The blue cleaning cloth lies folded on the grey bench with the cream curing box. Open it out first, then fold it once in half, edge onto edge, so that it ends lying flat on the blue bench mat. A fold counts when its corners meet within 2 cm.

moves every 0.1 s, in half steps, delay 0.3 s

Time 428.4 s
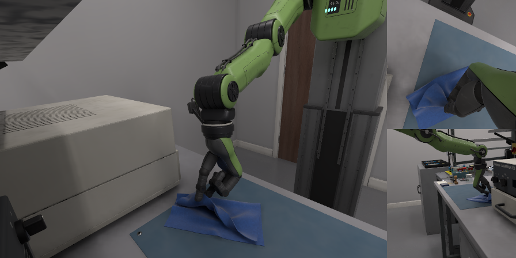C519 R497570338445576465574564522000t515538625i517553626m506545565r490542558e546489399

R500496500
R500494500
R502496500
R500494500
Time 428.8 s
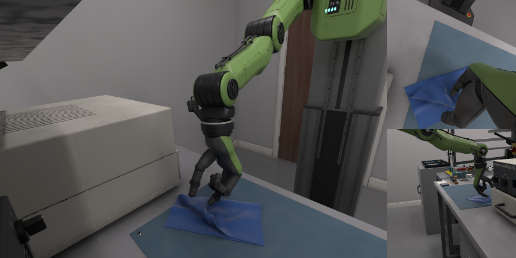C519 R497569338445576466574563523021t515522624i515574626m506543574r490540565e545488398

R500496500500500500500e502506502
Re503510503
hold
hold
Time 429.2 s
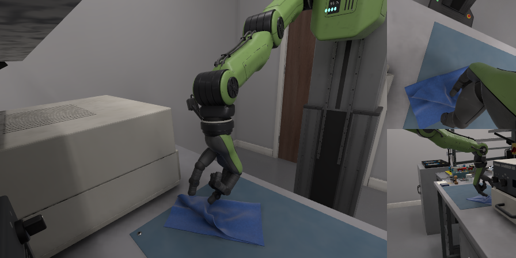C519 R497568338445577467574563523023t515521624i515573625m506543574r490540566e545485397

hold
R505498497500514498500
R509496494497526497500
R512494489497532497500
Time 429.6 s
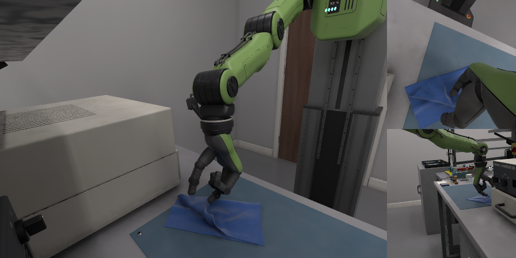C519 R497568338445577467574563523023t515521624i515573625m506543574r490540566e545486398

R512494491497534497500
R512492489497534495500
R512496491495534495500
R511498493493532495500
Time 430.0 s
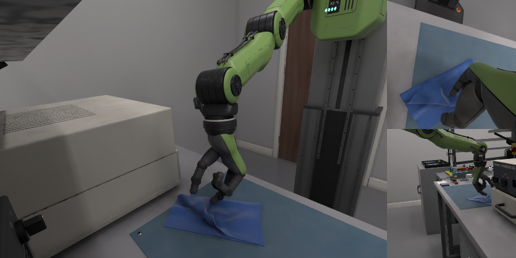C519 R499568337442577474578562511023t515521624i515573625m506543574r490540566e546486397

R509500494493532495500
R509502494493534495500
R508500492491534496500
R509504494489534496500
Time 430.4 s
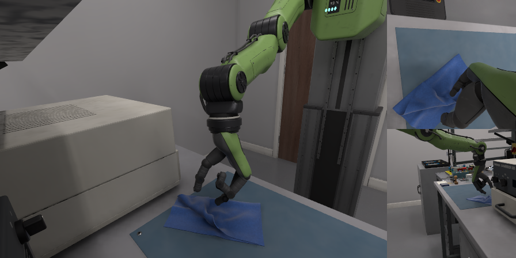C519 R501566336440579486580559488023t515521624i515573625m506543574r490540566e548489397

R509504496485532497500
R508504498484532500500
R508506498484530500500
R507506496482528500500
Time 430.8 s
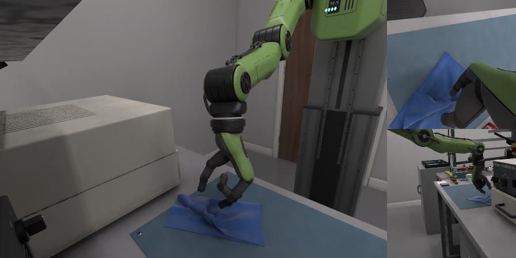C519 R503567335440580495576556468023t515521624i515573625m506543574r490540566e551494399

R507506496482526500500
R507508496482524500500
R507506496482522502500
R505510497485520499500
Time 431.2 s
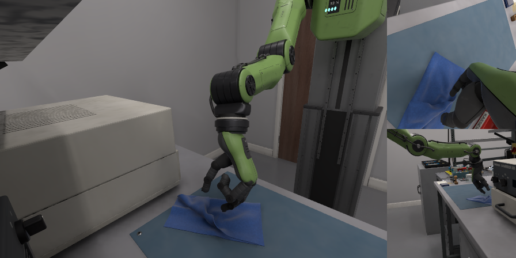C519 R505568335440580499566549443023t515521624i515573625m506543574r490540566e556503403

R502512498489518498500
R497516495497516495500
R492518493504514491500
R490516492508514490500
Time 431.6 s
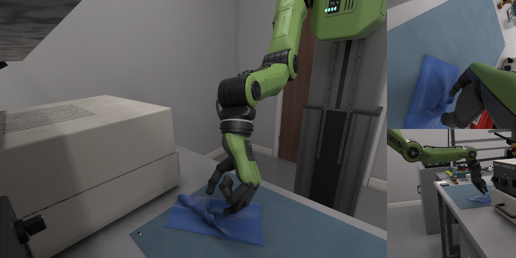C519 R506570334440580499556542429023t515521624i515573625m506543574r490540566e561510406

R491514496508512490500
R498508498505508495500
hold
hold
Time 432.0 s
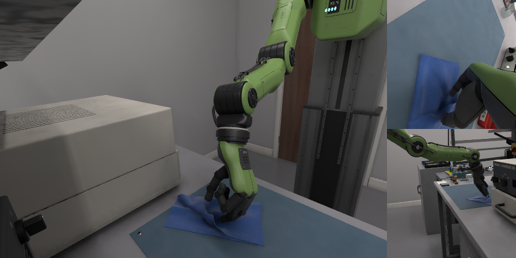C519 R505573333445583508551541424023t515521624i515573625m506543574r490540566e557504404

hold
R500500500
hold
R496500501498500502500
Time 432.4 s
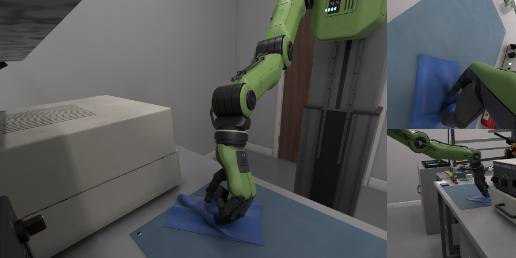C519 R504574333446584510550541423023t515521624i515573625m506543574r490540566e554500402

R489502507495500505500
R484504512490500510500
R483506514488500513500
R485506516487500515500
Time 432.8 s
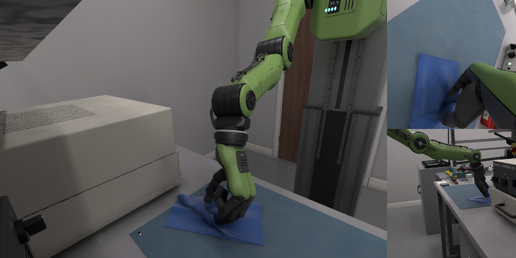C519 R504574333446583509549541423023t515521624i515573625m506543574r490540566e554501402

R485504518485500518500
R488506519487500517500
R487502517489500515500
R487502517494500511500
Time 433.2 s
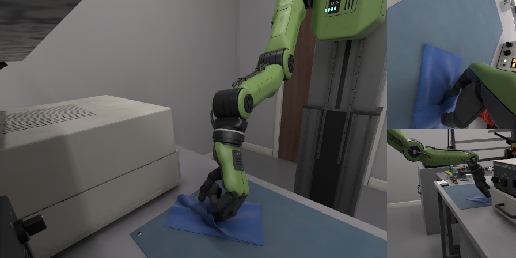C519 R500575336438579502546538420023t515521624i515573625m506543574r490540566e558509407

R488500519
R486498520503500503500
R488498519506498501500
R488498519512498497500
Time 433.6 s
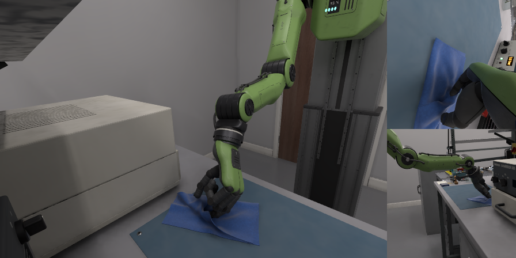C519 R498575339431573497543537417023t515521624i515573625m506543574r490540566e563516414

R489496517515496493500
R489496517518496490500
R492494518520494489500
R493496516516496490500
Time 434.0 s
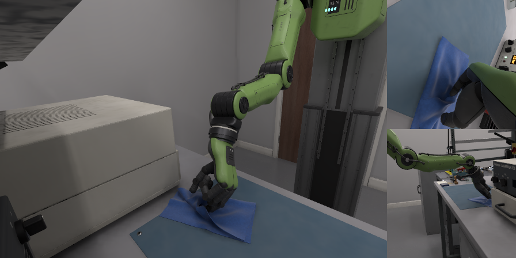C519 R495575343432573500544541420023t515521624i515573625m506543574r490540566e562517415

hold
R498498502
hold
R500500500
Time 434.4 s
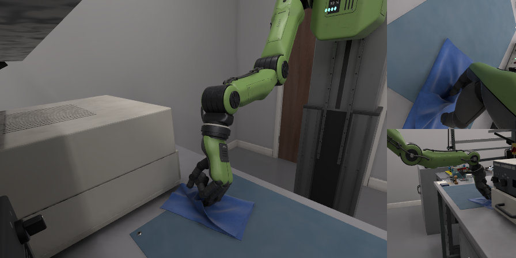C519 R494574347436577507549547427023t515521624i515573625m506543574r490540566e557513413

R502500498
R513498493494500501500
R526496488490502502500
R532492487491504498500
R528482486496506491500
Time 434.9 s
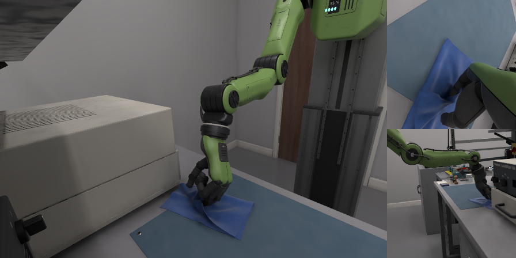C519 R494574347437577508549548427023t515521624i515573625m506543574r490540566e556512413

R521478485504510483500
R514480489509516477500
R508482490509522477500
R507488494508526480500
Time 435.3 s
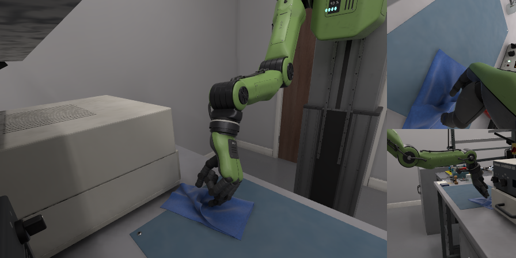C519 R500571344439579506548542423023t515521624i515573625m506543574r490540566e561515413

R507490494502528483500
R507494496501530485500
R507496496497530488500
R505496495496530491500
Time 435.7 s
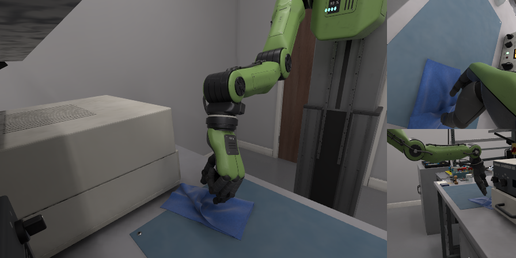C519 R502569343454587519542540419023t515521624i515573625m506543574r490540566e556508408

R503498497496530491500
R503498497496532491500
R504500499494532491500
R504500499492530492500
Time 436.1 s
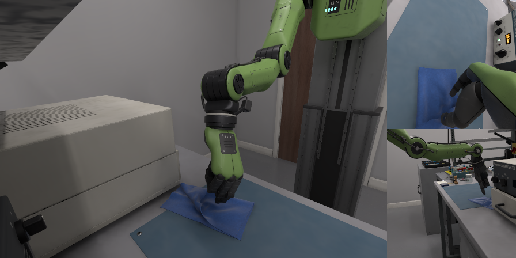C519 R504568342465590526528537411023t515521624i515573625m506543574r490540566e555506406

R504500499492530493500
R504500499492530492500
R504500499492530492500
R504500499490530492500
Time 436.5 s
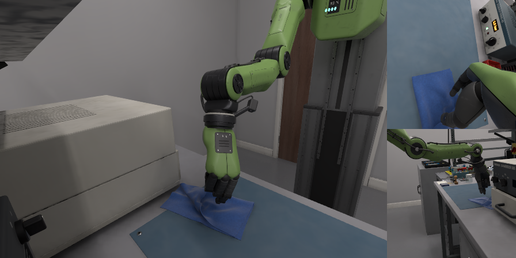C519 R505568342478593529508531405023t515521624i515573625m506543574r490540566e555506407

R502500500490530492500
R502500502490530492500
R502500500490530492500
R504502501488530492500
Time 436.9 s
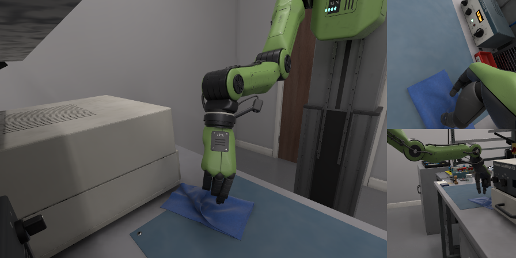C519 R506568341489596526489525404023t515521624i515573625m506543574r490540566e556509408

R504500499488530492500
R504500501488530492500
R504500501486530493500
R504502501486530493500
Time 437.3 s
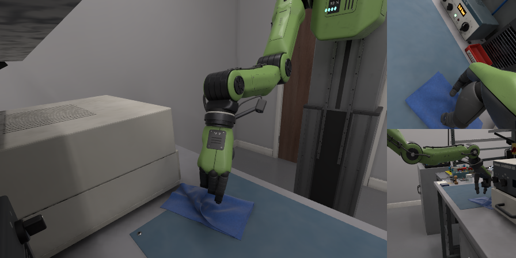C519 R507568341500598520469519407023t515521624i515573625m506543574r490540566e558511411

R504502501486530493500
R502500502484530493500
R505502503484530493500
R505502503482530492500
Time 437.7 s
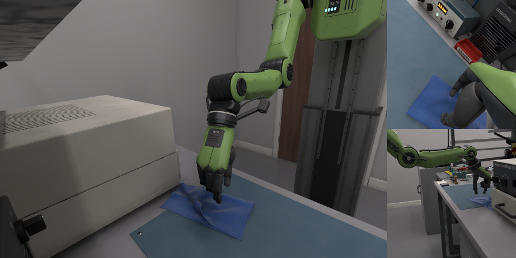C519 R509568341509599510451513414023t515521624i515573625m506543574r490540566e561515414

R505500503482528494500
R505500503482526494500
hold
hold
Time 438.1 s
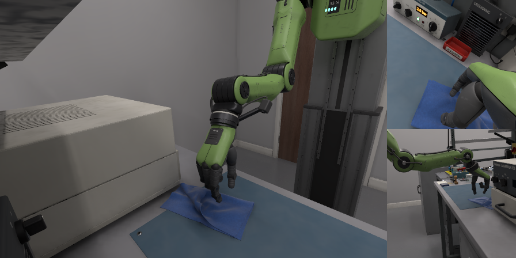C519 R510569341515599496434506425023t515521624i515573625m506543574r490540566e564519417

R500502500
R492504512498496511500t500491500i500509500
R485504526495494522500t500485500i500515500
R481504533494492528500
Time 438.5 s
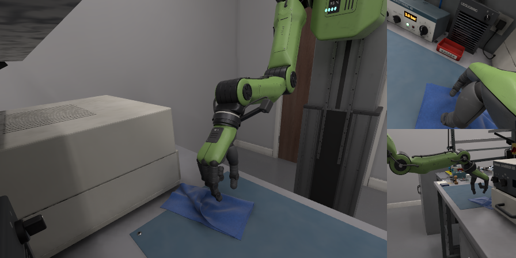C519 R510569341516598488428503431023t515521624i515573625m506543574r490540566e567522420

R481502533494492528500
R481504533494492530500
R481506533495492532500
R480508531497492531500
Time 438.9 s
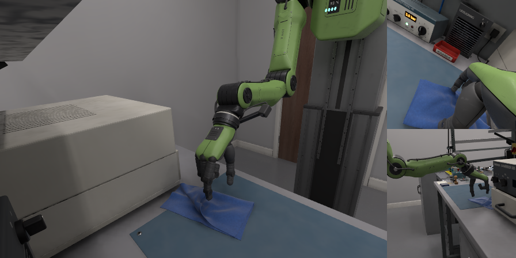C519 R507569346502599485431491428043t515507624i515587626m506543574r490540566e570525425

R482508529497494531500
R486514520497496523500
R492518510497498515500
R494520501498500509500
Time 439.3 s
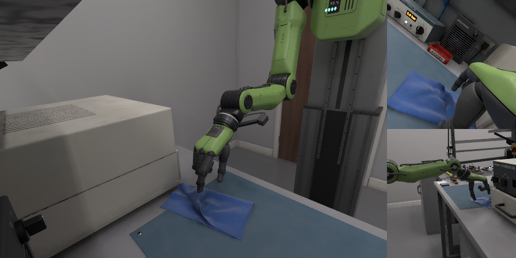C519 R502570352482597482439474425045t515506624i515588625m506543574r490540566e574529432

R496518501499500504500
R498510500498500502500
R500504500
hold
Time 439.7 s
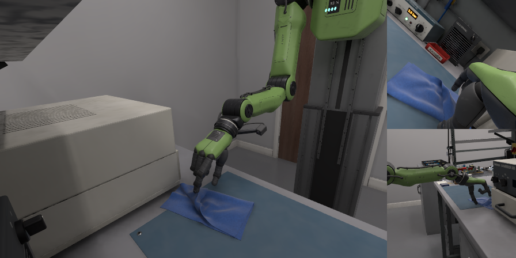C519 R500573354473594479443467425045t515506624i515588625m506543574r490540566e576531436

hold
R495502497t501499500
R491504498
R489504496500500502500
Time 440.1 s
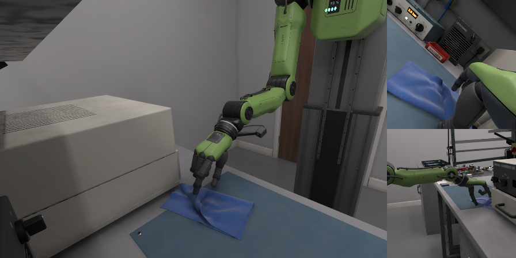C519 R500574354472594479443466425044t514506624i515588625m506543574r490540566e575531436

R489506496
R490506494
R492504493
R492502493t499501500
